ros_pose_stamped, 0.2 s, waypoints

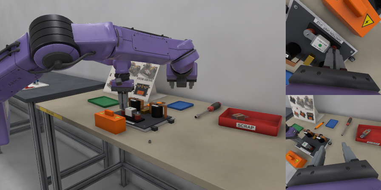R 695 -274 205, 50 65 -57, 79 -61 0, 54. L 588 18 64, 0 1 -100, -72 69 0, 9. Base. Camera 184 -936 381, 45 85 -25, 88 -47 -2
right_pose: {position: {x: 0.6945, y: -0.2738, z: 0.2055}, orientation: {x: -0.796, y: -0.391, z: -0.416, w: 0.204}}
right_gripper: {position: 0.0544}
left_pose: {position: {x: 0.5884, y: 0.0181, z: 0.0643}, orientation: {x: -0.391, y: 0.920, z: 0.003, w: 0.001}}
left_gripper: {position: 0.0092}
base: {forward: 0.0000, left: 0.0000, turn_left: 0.000}

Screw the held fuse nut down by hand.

right_pose: {position: {x: 0.6943, y: -0.2736, z: 0.2057}, orientation: {x: -0.796, y: -0.391, z: -0.416, w: 0.204}}
left_pose: {position: {x: 0.5887, y: 0.0179, z: 0.0642}, orientation: {x: -0.293, y: 0.956, z: 0.001, w: 0.002}}
left_gripper: {position: 0.0001}
base: {forward: -0.0002, left: 0.0000, turn_left: 0.000}
